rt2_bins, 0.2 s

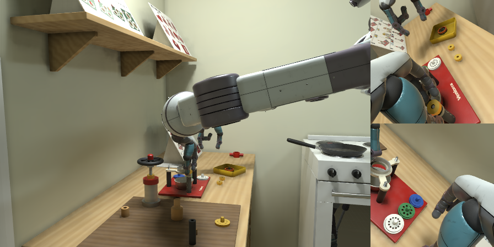R 728 -358 165, 0 0 -100, 93 38 0, 38, tips 22 18 153, 21 98 155, 8 54 93. L 731 -77 117, 0 1 -100, -14 99 1, 35, tips 21 -30 153, 34 -85 154, 9 -86 154. Base. Camera 281 1089 457, 37 -92 -12, -93 -37 -1

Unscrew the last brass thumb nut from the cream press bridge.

0 128 128 128 128 128 128 174 128 128 128 128 128 128 128 128 128 128 128 128 129 127 72 179 128 128 128 128 128 128 128 128 128 128 128 128
